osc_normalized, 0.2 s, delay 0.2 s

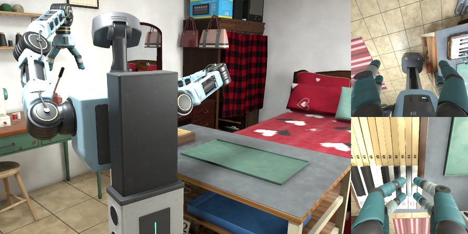R 406 -385 92, 0 -1 -100, -98 -21 0, 14, tips 19 -15 130, 19 15 131, -19 15 131, -19 -15 131. L 475 60 429, 0 0 -100, 0 -100 0, 112, tips 19 66 131, 19 -66 131, -19 -66 131, -19 66 131. Base. Camera -874 406 520, 81 -54 -23, -56 -83 0

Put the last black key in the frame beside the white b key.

[0.000, 0.000, 0.000, 0.000, 0.000, 0.000, 0.71, 0.000, -0.005, 0.006, 0.000, 0.000, 0.000, 0.000, 0.000, 0.000, 0.000, -0.005, 0.007, 0.000, 0.000, 0.000, 0.000, 0.000, 0.000, -1.00, 0.000, 0.000, 0.000, 0.000, 0.000, 0.000, 0.000, 0.000, 0.000, 0.000, 0.000, 0.000, 0.000, 0.000, 0.000]
